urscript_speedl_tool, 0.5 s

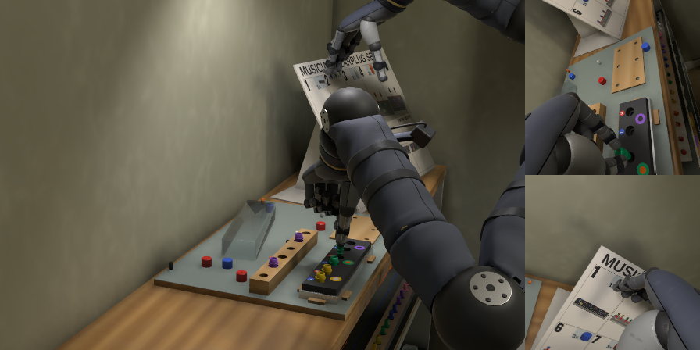R 174 187 1406, 0 100 0, -74 0 68, 96, tips 15 -12 123, 21 106 124, 4 106 125, -13 107 122, -28 104 102. L 123 379 1066, 0 100 0, 7 0 -100, 0, tips 15 -35 125, 16 -56 126, 7 -44 64, -10 -42 58, -21 -41 53. Camera 446, 1 27 96, 100 -3 0

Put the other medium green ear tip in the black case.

speedl(in_tool([0.000, 0.000, 0.000, 0.00, 0.00, 0.00]), a=5) # right
rq_move(0) # right
set_thumb([0.000, 0.000, 0.000]) # right
set_index([0.000, 0.000, 0.000]) # right
set_middle([0.000, 0.000, 0.000]) # right
set_ring([0.000, 0.000, 0.000]) # right
set_little([0.000, 0.000, 0.000]) # right
speedl(in_tool([-0.001, 0.000, 0.023, 0.00, 0.00, 0.00]), a=5) # left
rq_move(254) # left
set_thumb([0.000, 0.000, 0.000]) # left
set_index([0.000, 0.000, 0.000]) # left
set_middle([0.000, 0.000, 0.000]) # left
set_ring([0.000, 0.000, 0.000]) # left
set_little([0.000, 0.000, 0.000]) # left
